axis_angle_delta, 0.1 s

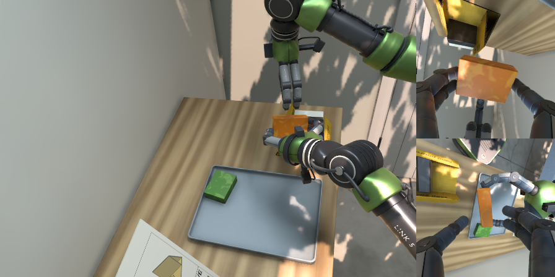R 622 47 225, -33 31 -89, -69 57 45, 52, tips 0 -35 145, 12 34 147, -12 34 147. L 593 76 165, 69 -58 -44, 64 77 0, 76, tips 0 46 145, 12 -46 147, -12 -49 147. Base. Camera 219 551 774, 59 -38 -71, -67 -73 -16

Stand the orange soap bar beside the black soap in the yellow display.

right position: -1.2 0.7 -2.7; rotation: 0.87 -0.31 -0.39 6.5; gripper: 4.7; thumb: 0.0 0.4 0.0; index: 0.0 -0.4 0.0; middle: 0.0 -0.4 0.0
left position: 0.0 0.0 0.0; gripper: 6.1; thumb: 0.0 -2.1 -0.3; index: 0.0 1.7 -0.1; middle: 0.0 2.0 -0.1
base: 0.0 0.0 0.0
